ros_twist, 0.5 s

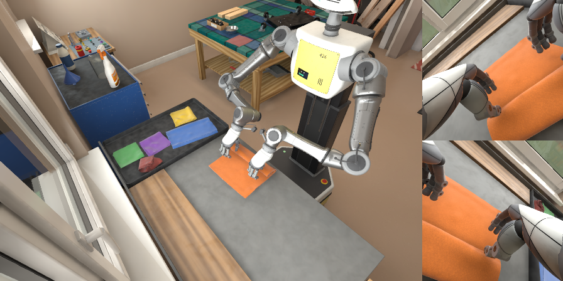R 576 -75 49, -13 0 -99, 99 1 -13, 38, tips 14 24 134, 25 78 135, 7 78 135, -11 78 131. L 558 99 48, -12 0 -99, -99 -1 12, 38, tips 14 -23 134, 25 -78 136, 6 -78 135, -11 -78 132. Base. Camera 1135 614 1061, -37 -59 -72, -81 59 -7

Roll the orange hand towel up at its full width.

right_twist: {linear: {x: -0.019, y: 0.000, z: 0.008}, angular: {x: 0.00, y: -0.07, z: 0.04}}
right_gripper: {position: 0.044}
right_thumb: {thumb_x: -0.001, thumb_y: -0.006, thumb_z: 0.000}
right_index: {index_x: 0.000, index_y: 0.005, index_z: 0.001}
right_middle: {middle_x: 0.000, middle_y: 0.006, middle_z: 0.000}
right_ring: {ring_x: 0.000, ring_y: 0.007, ring_z: 0.000}
left_twist: {linear: {x: -0.013, y: 0.000, z: 0.009}, angular: {x: 0.00, y: -0.05, z: 0.04}}
left_gripper: {position: 0.044}
left_thumb: {thumb_x: -0.001, thumb_y: 0.006, thumb_z: 0.000}
left_index: {index_x: 0.001, index_y: -0.005, index_z: 0.000}
left_middle: {middle_x: 0.000, middle_y: -0.006, middle_z: 0.000}
left_ring: {ring_x: 0.000, ring_y: -0.006, ring_z: 0.000}
cmd_vel: {linear: {x: 0.000, y: 0.000}, angular: {z: 0.000}}
